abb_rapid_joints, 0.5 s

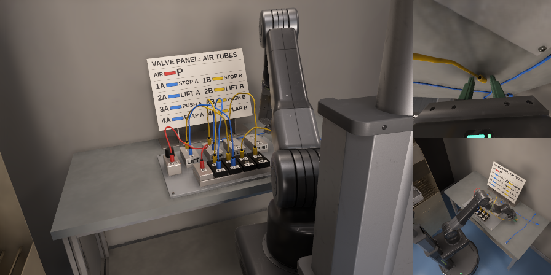R joints 11 57 84 -69 24 -80, 705 -230 19, 39 -46 -80, 76 65 0, 35. Torso joints 465. Base. Camera -451 244 523, 92 -9 -38, -13 -99 -7
MoveAbsJ [10.6,57.1,83.6,-68.9,23.8,-79.9], vmax, fine, tool0;
g_MoveTo 35.2;
Set_torso [465.3];
Set_base [0.0,0.0,0.0];

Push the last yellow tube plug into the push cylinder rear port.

MoveAbsJ [10.6,57.2,83.7,-69.3,23.6,-79.5], vmax, fine, tool0;
g_MoveTo 0.2;
Set_base [0.0,-0.1,0.0];
